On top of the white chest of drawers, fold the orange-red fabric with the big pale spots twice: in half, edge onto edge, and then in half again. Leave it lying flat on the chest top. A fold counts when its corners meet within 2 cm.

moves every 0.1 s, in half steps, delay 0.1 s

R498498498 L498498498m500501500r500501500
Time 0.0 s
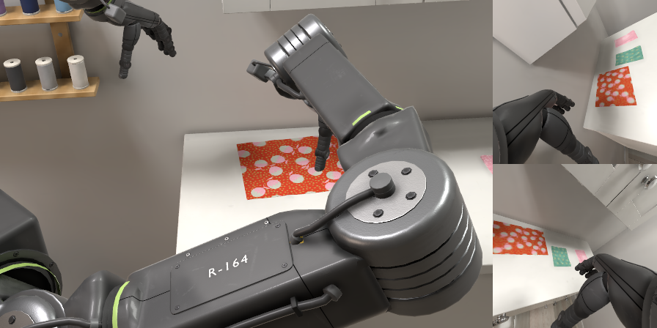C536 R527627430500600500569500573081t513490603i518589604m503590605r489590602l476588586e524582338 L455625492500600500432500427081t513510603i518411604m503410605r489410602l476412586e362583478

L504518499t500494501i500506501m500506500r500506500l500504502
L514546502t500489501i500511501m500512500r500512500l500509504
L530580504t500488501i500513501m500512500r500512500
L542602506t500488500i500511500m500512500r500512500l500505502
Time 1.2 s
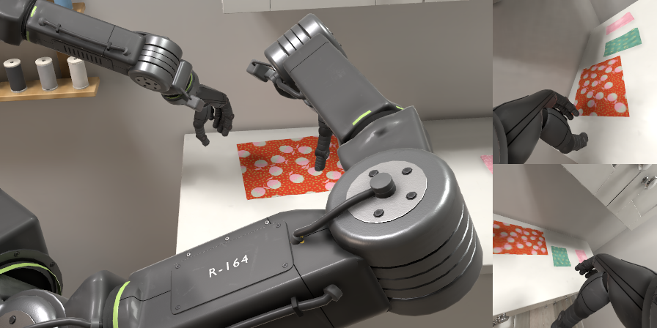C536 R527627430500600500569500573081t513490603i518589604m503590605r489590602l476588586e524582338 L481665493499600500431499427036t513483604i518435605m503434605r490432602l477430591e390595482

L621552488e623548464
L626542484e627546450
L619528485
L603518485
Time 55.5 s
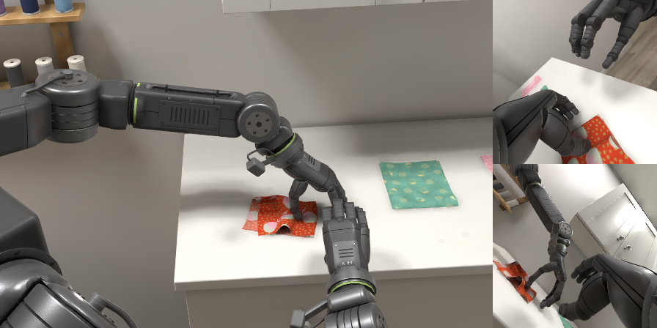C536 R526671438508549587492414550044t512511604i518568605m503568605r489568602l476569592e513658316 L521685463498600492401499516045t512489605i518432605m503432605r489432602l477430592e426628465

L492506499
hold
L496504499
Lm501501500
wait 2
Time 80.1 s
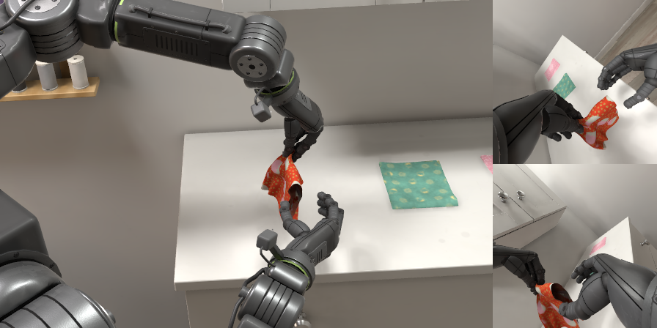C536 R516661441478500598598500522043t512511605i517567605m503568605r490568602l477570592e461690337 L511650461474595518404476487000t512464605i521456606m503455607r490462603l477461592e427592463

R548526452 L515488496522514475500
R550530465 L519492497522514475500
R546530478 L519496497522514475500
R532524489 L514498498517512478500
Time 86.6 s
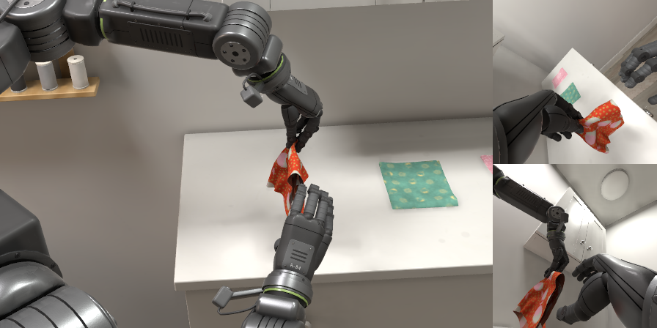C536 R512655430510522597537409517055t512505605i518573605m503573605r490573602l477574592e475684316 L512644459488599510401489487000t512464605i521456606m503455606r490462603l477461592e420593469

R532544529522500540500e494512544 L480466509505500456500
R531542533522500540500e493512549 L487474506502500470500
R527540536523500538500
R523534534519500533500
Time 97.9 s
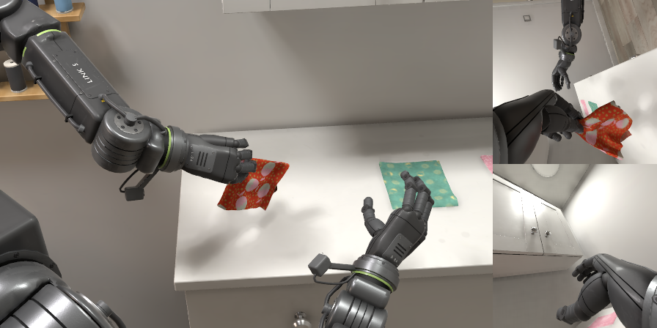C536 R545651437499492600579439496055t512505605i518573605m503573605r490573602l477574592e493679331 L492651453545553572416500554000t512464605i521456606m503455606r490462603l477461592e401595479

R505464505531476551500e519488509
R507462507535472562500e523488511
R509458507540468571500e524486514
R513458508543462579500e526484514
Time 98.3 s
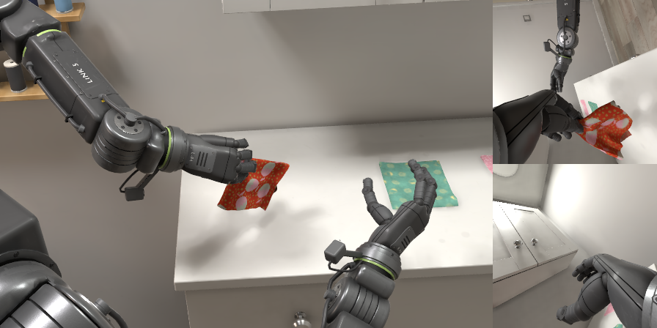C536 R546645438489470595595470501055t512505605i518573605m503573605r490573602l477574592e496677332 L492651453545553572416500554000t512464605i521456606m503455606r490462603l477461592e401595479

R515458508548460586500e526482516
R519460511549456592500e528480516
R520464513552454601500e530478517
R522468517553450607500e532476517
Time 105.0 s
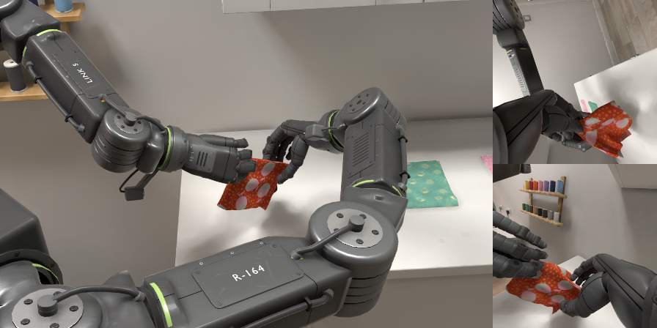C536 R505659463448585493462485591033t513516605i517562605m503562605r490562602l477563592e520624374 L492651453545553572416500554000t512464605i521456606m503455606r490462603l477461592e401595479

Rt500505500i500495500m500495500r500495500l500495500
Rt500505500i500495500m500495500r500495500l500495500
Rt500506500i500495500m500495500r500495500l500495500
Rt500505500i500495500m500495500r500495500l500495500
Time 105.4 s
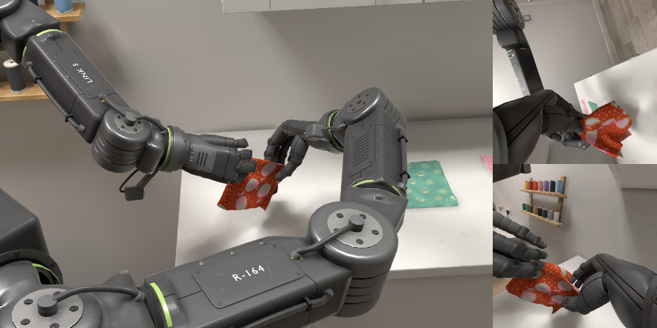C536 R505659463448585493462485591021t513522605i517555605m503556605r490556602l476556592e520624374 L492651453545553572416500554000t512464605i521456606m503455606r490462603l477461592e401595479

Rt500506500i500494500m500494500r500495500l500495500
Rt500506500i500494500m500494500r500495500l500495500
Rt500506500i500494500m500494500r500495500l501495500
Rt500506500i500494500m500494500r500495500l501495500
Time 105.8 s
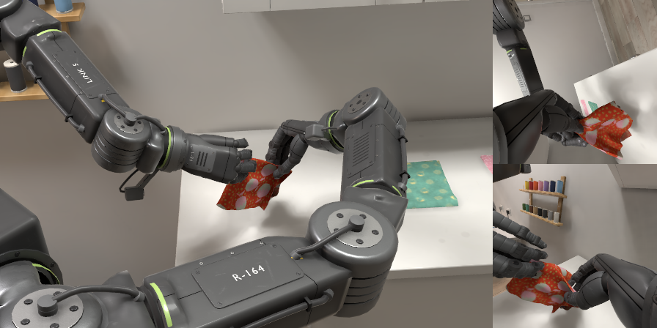C536 R505659463448585493462485591006t513529605i517548606m503548606r490550602l476550592e520624374 L492651453545553572416500554000t512464605i521456606m503455606r490462603l477461592e401595479

Rt500506500i500494500m500494500r500495500l500495500
Rt500507500i500494499m500494500r500495500l500495500
Rt500508499i500493498m500494499r500495500l500495500
Rt500508498i500495499m500497499r500494500l500496500
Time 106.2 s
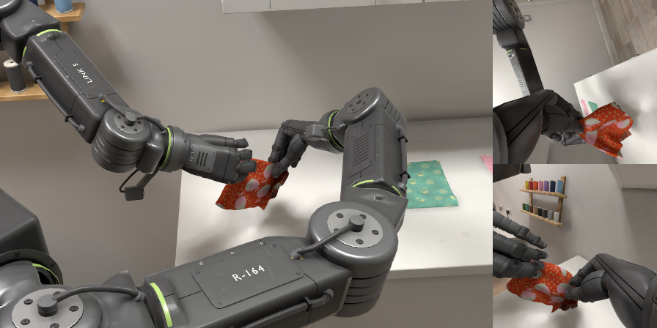C536 R505659463448585493462485591000t512533606i518544606m503542606r490544602l477543592e520624374 L492651453545553572416500554000t512464605i521456606m503455606r490462603l477461592e401595479

Rt501515496i499491497m501495498
Rt502520494i498489496m501494497
hold
hold
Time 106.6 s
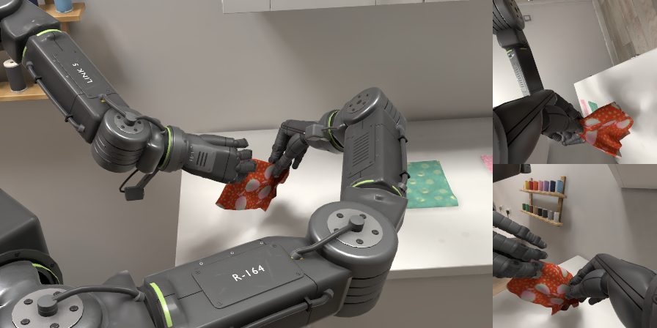C536 R505659463448585493462485591000t512534606i517544606m503542607r490539602l476540592e520624374 L492651453545553572416500554000t512464605i521456606m503455606r490462603l477461592e401595479

hold
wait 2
R497504493497504495500 L498500500489492504500
R496508489492510489500 L498500502478484509500
R494510487490514484500 L497500504470478512500e505484495
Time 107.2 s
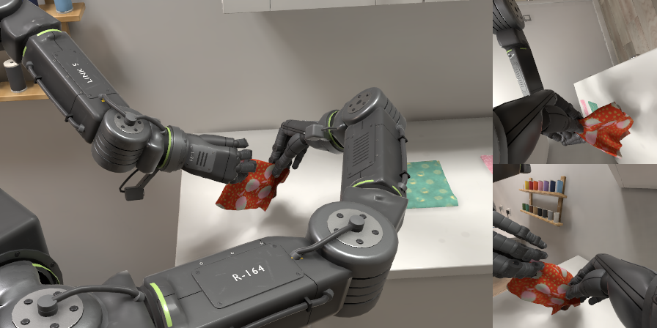C536 R505659463449586493463485592000t512534606i517544606m503542607r490539602l476540592e520624374 L492651453544554571415500553000t512464605i521456606m503455606r490462603l477461592e401595479

R494508487488514484500 L497500506466476513500
R494506485488514484500 L497500506466474513500
R496502487488514484500 L497500506466474513500
R496500487488514484500e508468489 L497502506466474511500
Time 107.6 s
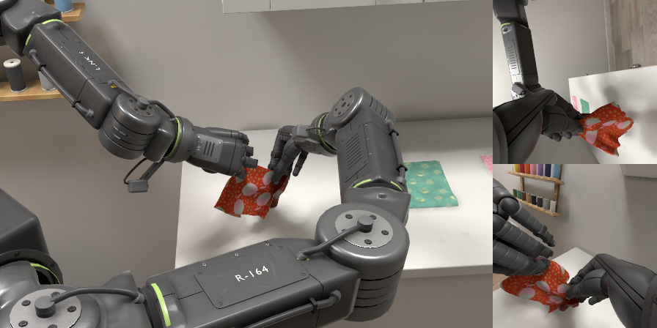C536 R505661461456589491469495595000t512534606i517544606m503542607r490539602l476540592e522621370 L491652454530570565409502540000t512464605i521456606m503455606r490462603l477461592e402592478

R498496488488514484500 L497502508466476511500
R498496490488514484500 L497502508466476511500
R497492491488514484500 L497502508466476513500
R495490493488514484500 L497502508466476513500
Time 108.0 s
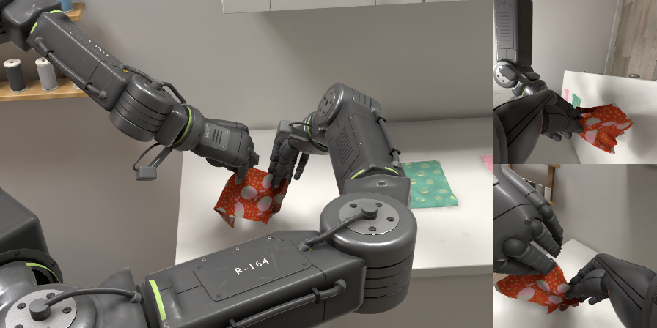C536 R505662459464592488478504597000t512534606i517544606m503542607r490539602l476540592e524616368 L490653455516584552403502526000t512464605i521456606m503455606r490462603l477461592e402591478

R495490495489514482500 L497502508466474513500e502496498
R494490497489514482500 L495502507466474513500e502498498
R494490501490512484500 L495502507468476511500e502500498
R494492501492508489500 L497502504478484509500
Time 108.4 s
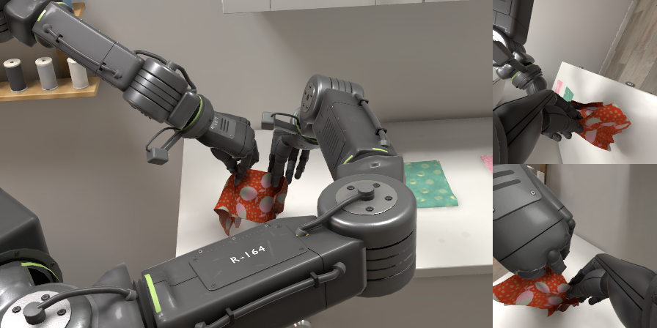C536 R504660458471594484487513598000t512534606i517544606m503542607r490539602l476540592e524610368 L490654456502593536401498511000t512464605i521456606m503455606r490462603l477461592e402591478

L498500502489492504500
R498498498498502498500
hold
hold
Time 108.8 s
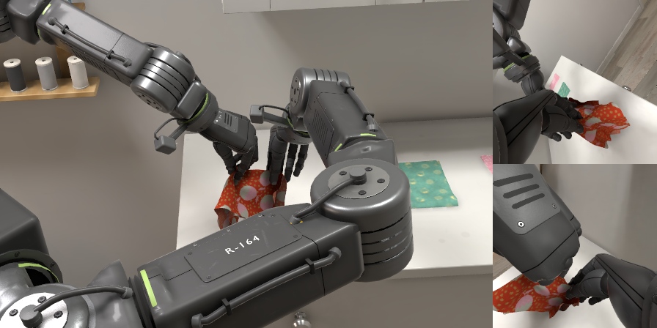C536 R504660459475595481491517598000t512534606i517544606m503542607r490539602l476540592e523607370 L489655457496596526400494504000t512464605i521456606m503455606r490462603l477461592e402591478

hold
hold
R493512491 L493512493
R490524484 L490524484
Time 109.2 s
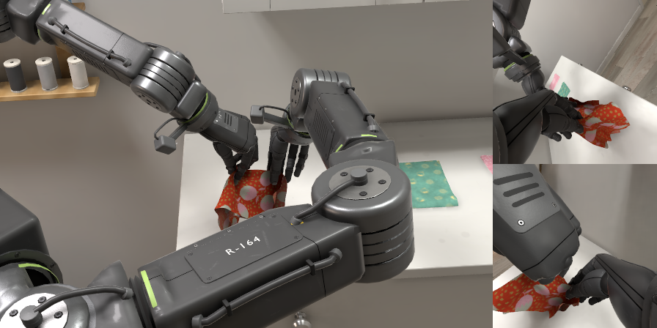C536 R504660458475595482492517598000t512534606i517544606m503542607r490539602l476540592e523607369 L489655456496596526400495504000t512464605i521456606m503455607r490462603l477461592e402591478

R498532484 L500534484
R516532488 L516532486
R533528493 L533528493
R545524495e500514500 L543524496
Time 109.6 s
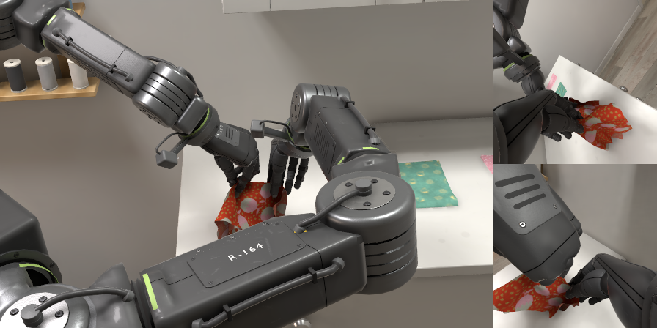C536 R505665456475595482491517598000t512534606i517544606m503542607r490539602l476540592e524609368 L490660454496596526400494504000t512464605i521456606m503455606r490462603l477461592e404594478

R553520500 L551520499
R556516502 L554518504e547518483
R553514508 L553514510e545514482
R547512511 L547512511
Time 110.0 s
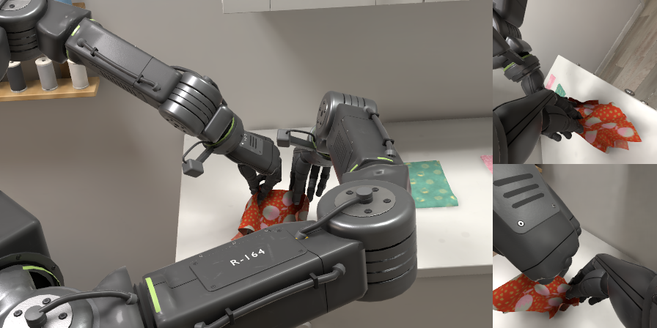C536 R514669457475595481491517598000t512534606i517544606m503542607r490539602l476540592e524612368 L499664455495596526400494504000t512464605i521456606m503455607r490462603l477461592e411597475

R529510508 L531510509
hold
hold
R498498498
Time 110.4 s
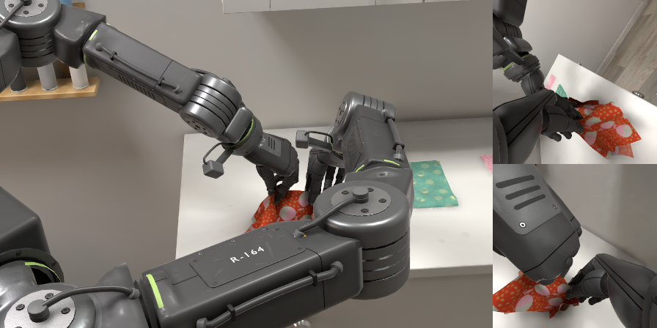C536 R519670458475595481491517598000t512534606i517544606m503542607r490539602l476540592e523614370 L505666456496596526400494504000t512464605i521456606m503455607r490462603l477461592e416599473

hold
hold
R514506512 L512508512
R529516524504500501500 L527518524
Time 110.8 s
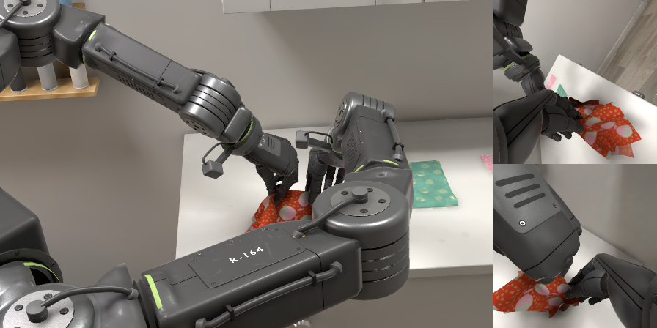C536 R519670458475595482491517598000t512534606i517544606m503542607r490539602l476540592e523614370 L504665456496596526400495504000t512464605i521456606m503455607r490462603l477461592e416599473

R539528534508502501500 L535530536500500498500
R539534536512504500500 L537536540
R535540536518506501500 L533542539501500496500
R530542533522506499500 L529544537501500494500
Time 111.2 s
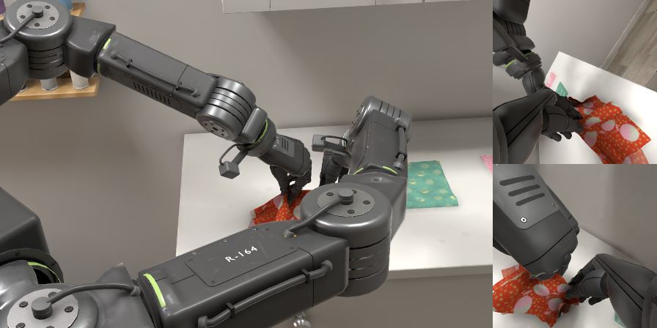C536 R526675464474596486493512599000t512534606i517544606m503542607r490539602l476540592e520619376 L511671462496596526400495505000t512464605i521456606m503455607r490462603l477461592e419603472

R526546528524506500500 L525548534
R521544523522506499500 L520548529501500494500e518540490
R512532514516504500500 L511534518e513526492
R505516505 L505516509
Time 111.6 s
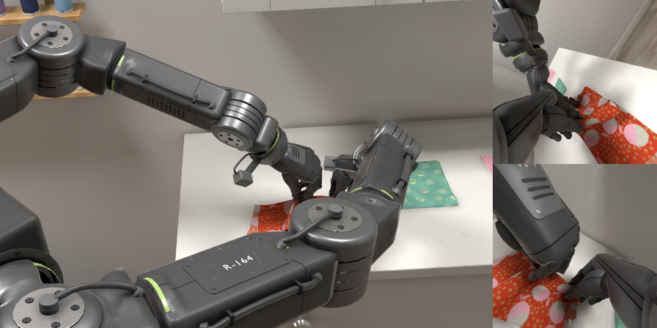C536 R531684470473596500496498600000t512534606i517544606m503542607r490539602l476540592e516628380 L516680468499597526400498505000t512464605i521456606m503455607r490462603l477461592e423611470

R500504498504502499500
hold
hold
hold
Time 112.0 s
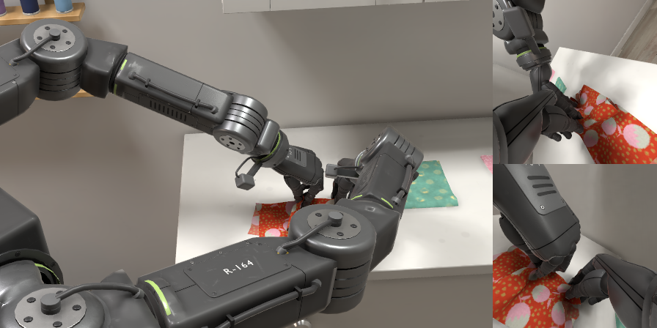C536 R531684470474596502497497600000t512534606i517544606m503542607r490539602l476540592e516629379 L516680468500596526400498505000t512464605i521456606m503455607r490462603l477461592e423611470

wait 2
R498496502t502518494 L496502499
R499494504t502510497i501495498m500500498r499506501l499505501 L498504500
R501492508502500500500t501495499i501507500m500510499r499514501l498513501 L498506500
R501490508504500499500t501486499i500509499m500515499r500519500l499518501 L498504500
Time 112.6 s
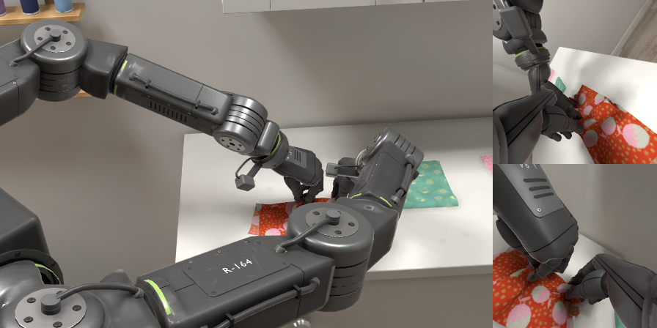C536 R532684471474596502497497600000t512534606i518545606m503543606r489542603l476543592e515629380 L516681468500596526400498505000t512464605i521456606m503455607r490462603l477461592e423612470

R501490506513502496500t500484498i500515499m501515499r500514499l501513500 L498504498
R501492504523506493500t500489499i500511500m500509500r501508499l501506499 L498504498
R502492502532506491500i500506500l502504499 L498504498
R502494502536508491500i500501500l501503499 L500504498
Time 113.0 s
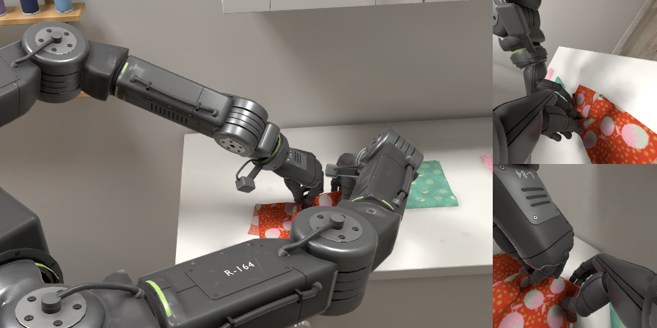C536 R533683473477596513499486599026t513520604i518559605m503559605r489559602l476559592e517630376 L516682469500597526400498505000t512464605i521456606m503455606r490462603l477461592e423612470

R500492502536508491500 L500506500
R500494502532508491500 L498506500
R498494502521504493500
R498496500
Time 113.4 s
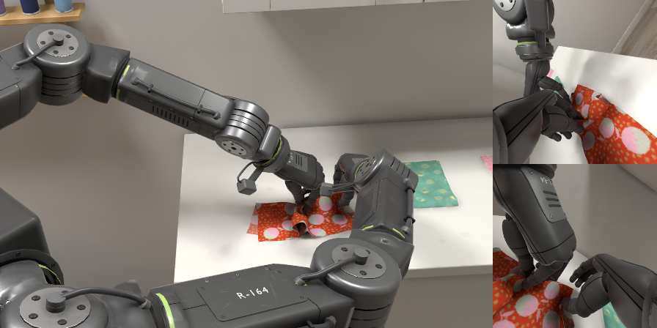C536 R533682474483594531501469595027t513519604i518559605m503559605r490559602l477561592e520633370 L516683469499596526400498505000t512464605i521456606m503455606r490462603l477461592e424613469

hold
R498498498502500500500
hold
hold
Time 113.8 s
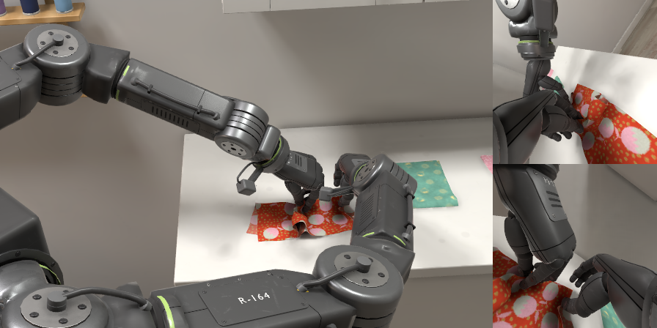C536 R534682474484593534501466594027t513519604i518559605m503559605r490559602l477561592e521634368 L516683469500597526400498505000t512464605i521456606m503455606r490462603l477461592e424613469

R496486499t500502500i500497500m500497500r500497500l500497500 L498498500499500496500
R496478499498500500500t500505500i500495500m500495500r500495500l500495500e503480507 L496498499497500493500
R494476497494500501500i500495500m500495500r500495500l500495500 L496498499496500489500
R493484495488500500500t500504500i500495500m500495500r500495500l500495500 L494498499494500489500
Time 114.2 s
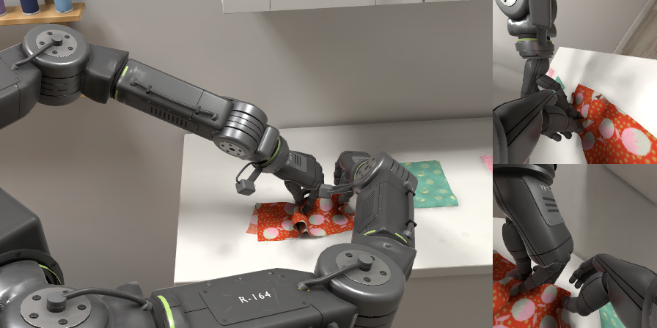C536 R533680474484593533501467594021t513522604i518555605m503556605r490555602l477557592e521633368 L516683469502597525400501505000t512464605i521456606m503455606r490462603l477461592e423613470

R491492493484500502500t500503500i500495500m500495500r500495500l500495500 L496498499494500487500
R491496493480500501500t500503500i500495500m500495500r500495500l500495500 L496498499494500487500
R491498491480502501500t500503500i500495500m500494500r500495500l500495500 L496500499496500487500
R491502491482502501500t500504500i500494500m500494500r500495500l500495500 L496500499496500489500
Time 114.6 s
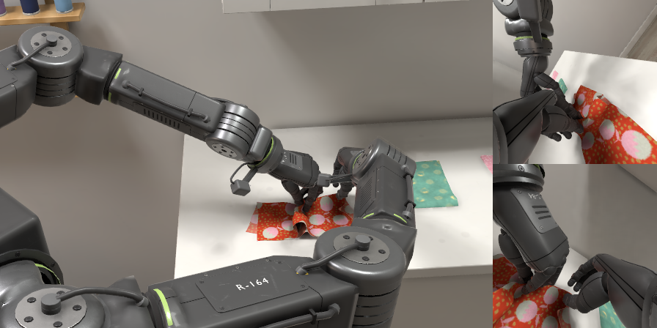C536 R532679473483596523502477597009t513527604i518549606m503549606r490549602l476550592e522627370 L516683469510597522400509504000t512464605i521456606m503455606r490462603l477461592e419615472

R493510495488500500500t500504500i500494500m500494500r500495500l500495500
R492520499t500504500i500494499m500495499r500495500l500495500
R493526505t499504500
R495526507t499504500i500498500m500499500l501498500
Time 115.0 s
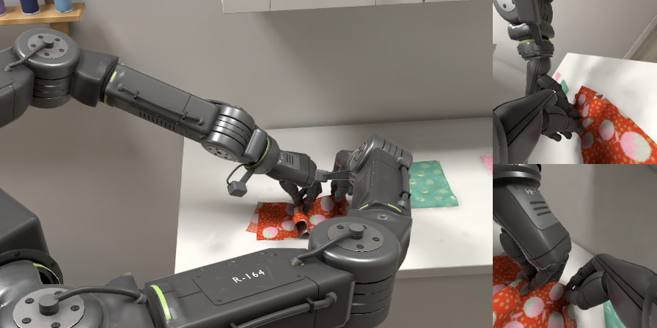C536 R532681472482597518502482598000t513531604i518542605m503542605r490543602l476545592e521627372 L516683469512597520401512504000t512464605i521456606m503455606r490462603l477461592e418616473

R497522510t500505500i500499500m500498500r500498500l501498500
R497516508t500505500i500496499m500496500r500496500l500496500
Rt500506500
Rt500507500
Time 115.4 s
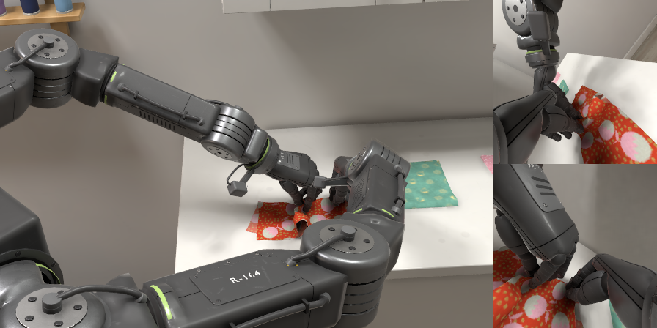C536 R531685474482597517502483598000t512534605i518542605m503540605r490540603l476541592e519630374 L516683469512597520401512504000t512464605i521456606m503455606r490462603l477461592e418616473

Ri499497499
Rt501511497i499494498m501497499
Rt502516495i499491496m501495498
Rt502517494i499490496
hold
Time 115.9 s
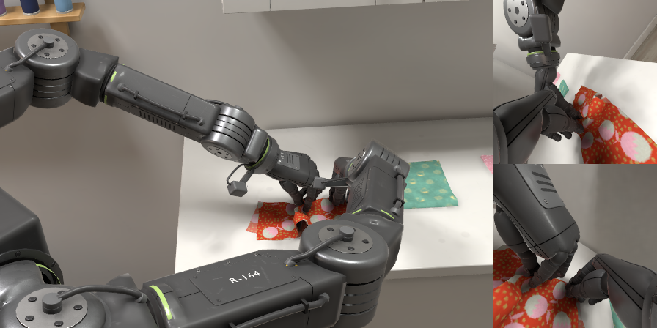C536 R531685474482597518502483598000t512536605i519541605m503539606r490538602l476540592e518630375 L516683469512597520401512504000t512464605i521456606m503455606r490462603l477461592e418616473

hold
hold
hold
hold
R496500497
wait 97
R498502500
R497502504498496500500
R495502509498490500500
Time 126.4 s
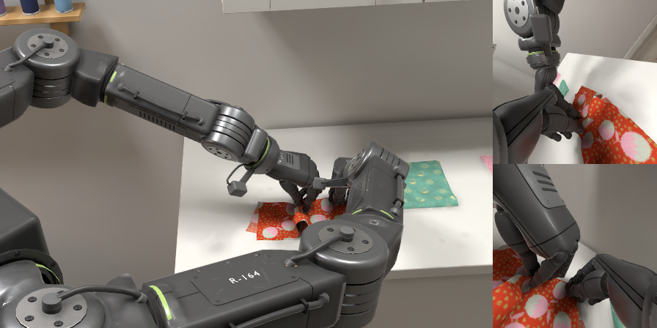C536 R531685474482597518502482598000t512538605i519541605m503539606r490538602l476540592e518630375 L516683469512597520401512504000t512464605i521456606m503455606r490462603l477461592e418616473

R492500515500484500500
R489500521500482500500
R489500521500482500500
R487500518500484500500
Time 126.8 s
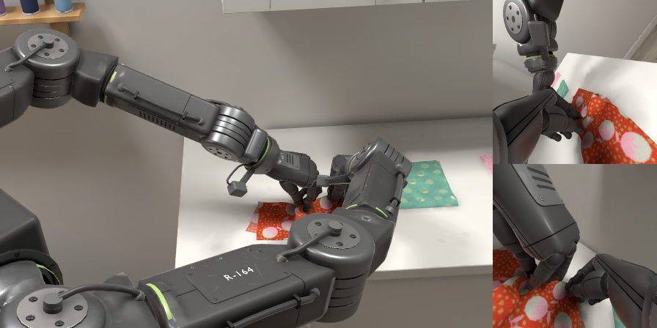C536 R531686477481597516494483598000t512538605i519541605m503538605r490538602l476540592e514632380 L516683469512597520401512504000t512464605i521456606m503455606r490462603l477461592e418616473

R486500510
R489500504500494498500
hold
hold
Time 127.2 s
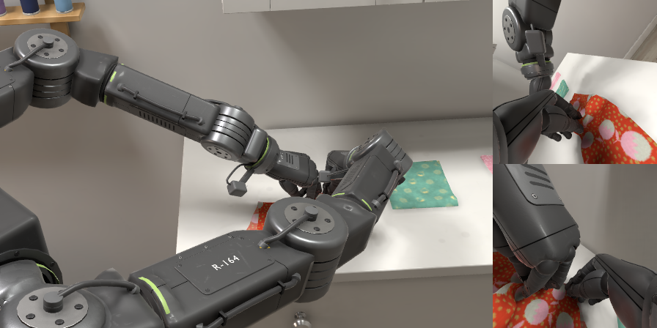C536 R529686479480597514487483598000t512538605i519541605m503538605r490538602l476540592e509632387 L516683469512597520401512504000t512464605i521456606m503455606r490462603l477461592e418616473

hold
R501500490500506500500
R505498482500514500500
R510498471500522500500
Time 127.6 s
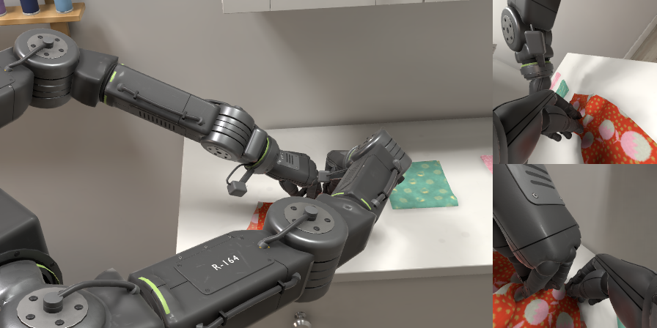C536 R530686479481597514489483598000t512538605i519541605m503538605r490538602l476540592e511632385 L516683469512597520401512504000t512464605i521456606m503455606r490462603l477461592e418616473

R511500465502528500500
R510500461502530500500e550478439
R504500460502530502500
R501500464500526502500
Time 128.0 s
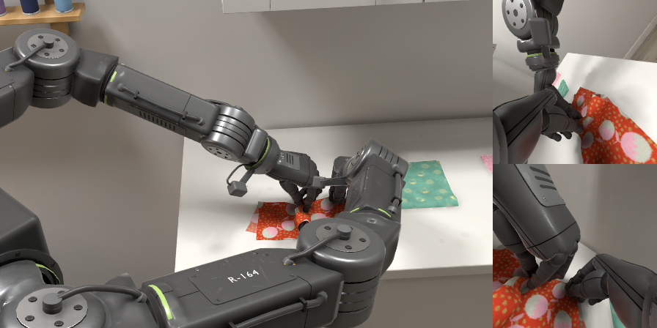C536 R532686474484597518504483598000t512538605i519541605m503538606r490538602l476540592e518630376 L516683469512597520401512504000t512464605i521456606m503455606r490462603l477461592e418616473

R498498469500522502500
R497486479
R498476490
R497474495500502500500
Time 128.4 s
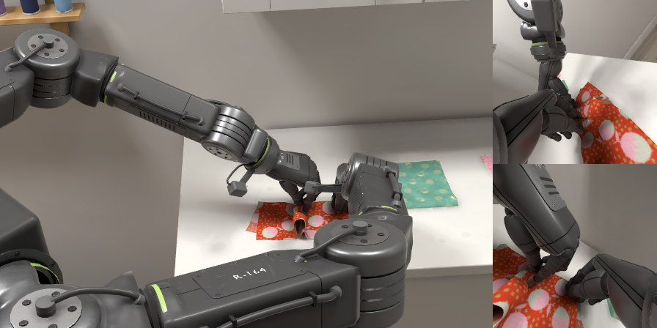C536 R532684470485597520516483597000t512538605i519541605m503538606r490538602l476540592e523623368 L516683469512597520401512504000t512464605i521456606m503455606r490462603l477461592e418616473

hold
hold
hold
Rt501500499i498501500m501503499r500504500l500502500
Rt501499499l501504500
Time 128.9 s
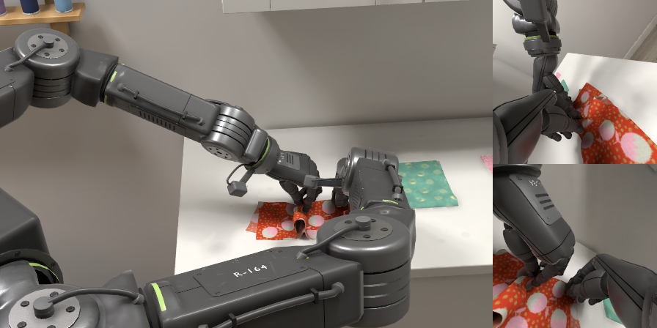C536 R532682470485597520516483597000t512538605i519541605m503538606r490538602l476540592e523622368 L516683469512597520401512504000t512464605i521456606m503455606r490462603l477461592e418616473

Rt500499499i499501500m500503500
Rt500502499m500501500r500501500l500502500
R496498499t501505499i501500500
Rm500499500
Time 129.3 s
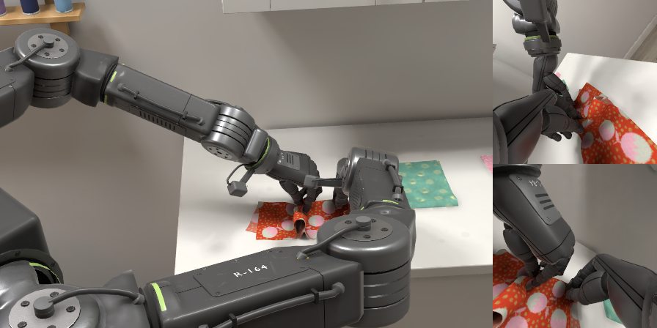C536 R532682470485597520516483597000t511534605i518541605m503542605r490542602l477544592e523622368 L516683469512597520401512504000t512464605i521456606m503455606r490462603l477461592e418616473

hold
Rt501502499i500501500m500499500
Rt500501499
hold
Rt501504499
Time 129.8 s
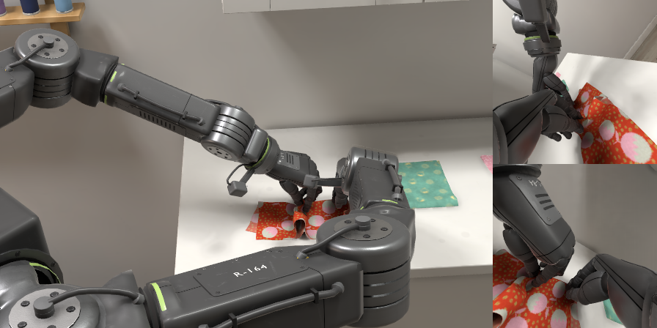C536 R532682470485597520516483597000t511534605i518540605m503541605r490542602l477544592e523622368 L516683469512597520401512504000t512464605i521456606m503455606r490462603l477461592e418616473

Ri500501500
Rt501505499
Rt501504499
hold
Rt501503499
hold
hold
Rt501504499
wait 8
Rt501503499i500502501
hold
Rt501504498i500501500
hold
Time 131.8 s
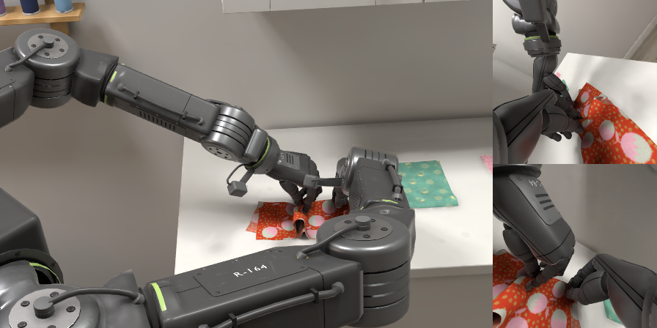C536 R532682470485597519516483597000t511535605i518542606m503541606r490542602l477544592e523622368 L516683469512597520401512504000t512464605i521456606m503455606r490462603l477461592e418616473

Rt501505498i500499499m500499499
Rt501506498
hold
hold
hold
hold
hold
hold
hold
hold
hold
Ri501500500
hold
Rt501505499i500501500
Ri500501500
Rt500504499
Rt500503499i500501500
Ri500502500
hold
hold
hold
hold
hold
hold
Ri500501500
hold
hold
Rt501504499
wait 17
Ri501501500
hold
Rt500503499
hold
hold
Rt501503499
hold
Rt501504499
hold
hold
hold
hold
hold
hold
hold
hold
hold
hold
Ri500501500
hold
hold
Rt501503499
hold
hold
hold
Rt501504499
hold
hold
hold
hold
hold
hold
hold
hold
hold
hold
Rt501503499
hold
hold
hold
Rt501504499
hold
hold
hold
Ri500501500
hold
hold
hold
hold
hold
hold
Rt500503499
hold
hold
hold
Rt501504499
hold
hold
Rt501503499
hold
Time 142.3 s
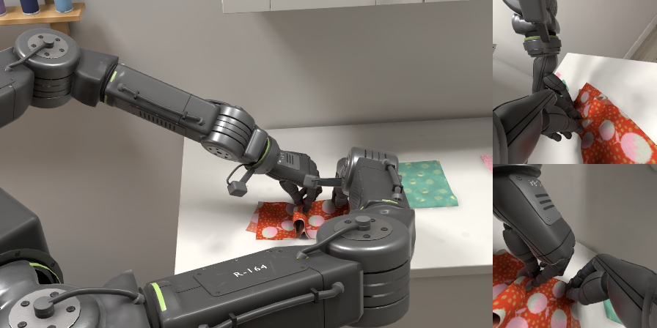C536 R532682470485597520516483597000t511535604i519541605m503541605r490542602l477544592e523622368 L516683469512597520401512504000t512464605i521456606m503455606r490462603l477461592e418616473

hold
Rt501504499
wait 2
Rt501503499
hold
R496496497502500498500t501500499i500503501m500502500r500502500l500502500
R497492495507500497500t500492500i500512502m500509501r499510501l499508501
R497490493511498494500t500483500i501518502m499516501r500515501l499515501
R499490492513498492500t500482500i500519501m500517500r500517500l500514500
R499494490513498492500t501488500i500515500m500512500r501510499l501510500
